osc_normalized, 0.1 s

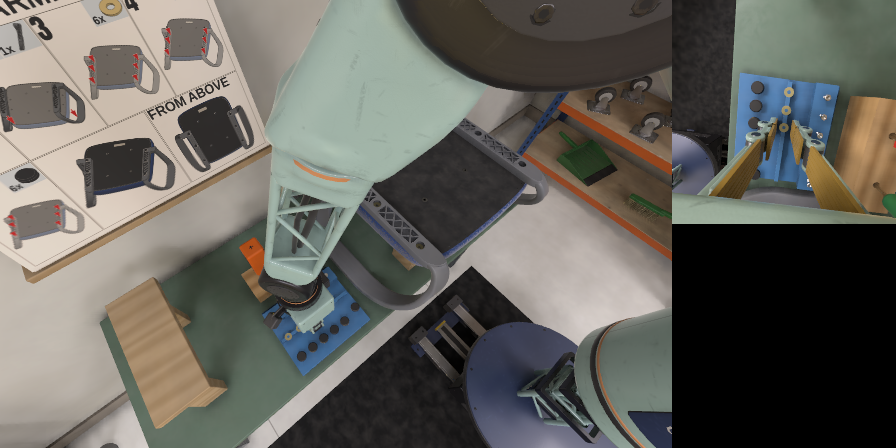R 482 -603 40, 0 0 -100, -1 -100 0, 28. Base. Camera 544 -409 841, -31 -39 -87, -78 63 -1

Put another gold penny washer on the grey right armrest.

[0.000, 0.000, 0.002, 0.000, 0.000, 0.000, 0.85, 0.000, 0.000, 0.000]
